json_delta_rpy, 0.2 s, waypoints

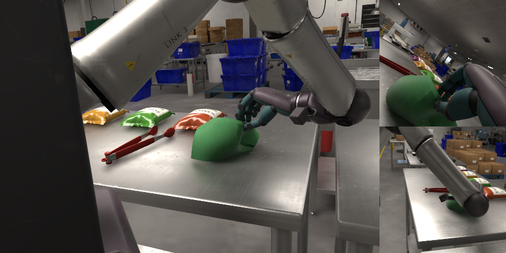R 309 -440 90, 65 31 -69, 64 27 72, 5, tips 15 36 125, 21 57 125, 4 56 125, -13 50 122, -27 52 109. Camera -332 -66 297, 90 -33 -27, -36 -93 -7

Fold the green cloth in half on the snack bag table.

{"arm": {"position": {"x": 0.1, "y": -0.2, "z": -0.2}, "rotation": {"roll": 0.2, "pitch": -0.1, "yaw": 0.1}, "grip": 0.03, "thumb": {"thumb_x": 0.1, "thumb_y": 2.8, "thumb_z": -1.1}, "index": {"index_x": -0.2, "index_y": -1.1, "index_z": -0.2}, "middle": {"middle_x": 0.1, "middle_y": -1.7, "middle_z": -1.6}, "ring": {"ring_x": 0.0, "ring_y": 0.2, "ring_z": -0.1}, "little": {"little_x": -0.8, "little_y": 1.4, "little_z": 0.0}}}
